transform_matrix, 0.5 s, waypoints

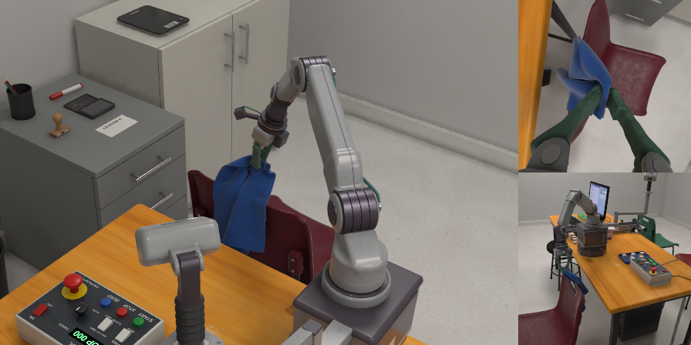R 448 -330 872, 28 0 -96, 0 -100 0, 5. Camera -411 931 1892, 46 -68 -57, -82 -58 3
matrix: 0.960 0.002 0.281 0.448 0.003 -1.000 -0.001 -0.330 0.281 0.002 -0.960 0.872; gripper: 0.005

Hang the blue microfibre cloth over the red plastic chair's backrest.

matrix: 0.956 0.000 0.293 0.448 0.002 -1.000 -0.006 -0.360 0.293 0.006 -0.956 0.770; gripper: 0.000
